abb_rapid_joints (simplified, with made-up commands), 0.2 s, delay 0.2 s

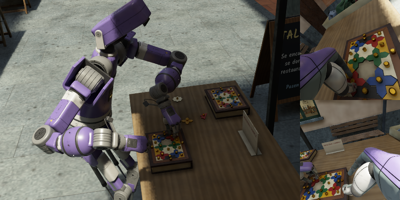R joints 162 125 -129 116 -70 70 -172, 336 -346 212, -5 71 -70, 100 6 0, 15, tips 15 26 124, 15 68 125, 6 44 74, -10 40 66. L joints 87 23 -96 121 30 -73 66, 377 -74 67, 1 2 -100, -78 63 0, 8, tips 15 -30 124, 15 -63 125, 7 -44 68, -10 -40 64. Torso joints 475. Base. Camera 798 -1457 1135, -30 80 -51, 95 30 -9
T_ROB_R: MoveAbsJ [162.1,125.1,-129.3,115.7,-69.9,69.7,-172.1], v10, fine, tool0;
T_ROB_R: g_MoveTo 14.8;
T_ROB_R: Set_thumb [15.1,25.9,124.4];
T_ROB_R: Set_index [15.5,67.7,125.4];
T_ROB_R: Set_middle [6.5,43.7,74.1];
T_ROB_R: Set_ring [-10.0,40.2,65.7];
T_ROB_L: MoveAbsJ [86.8,23.0,-95.5,120.7,29.8,-72.5,65.6], v10, fine, tool0;
T_ROB_L: g_MoveTo 8.5;
T_ROB_L: Set_thumb [15.2,-30.1,123.9];
T_ROB_L: Set_index [15.2,-63.0,125.4];
T_ROB_L: Set_middle [6.5,-44.2,68.4];
T_ROB_L: Set_ring [-10.1,-39.9,63.6];
Set_torso [475.0];
Set_base [0.0,0.0,0.0];

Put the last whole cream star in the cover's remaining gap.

T_ROB_R: g_MoveTo 14.4;
T_ROB_R: Set_thumb [14.8,25.8,124.4];
T_ROB_R: Set_index [15.3,68.1,125.3];
T_ROB_R: Set_middle [6.4,43.8,74.3];
T_ROB_R: Set_ring [-9.9,40.3,65.4];
T_ROB_L: MoveAbsJ [87.3,23.1,-94.9,121.3,30.7,-73.2,65.5], v30, fine, tool0;
T_ROB_L: g_MoveTo 7.5;
T_ROB_L: Set_thumb [15.1,-29.8,123.8];
T_ROB_L: Set_index [15.0,-63.5,125.3];
T_ROB_L: Set_middle [6.6,-43.2,73.5];
T_ROB_L: Set_ring [-10.1,-39.8,65.8];
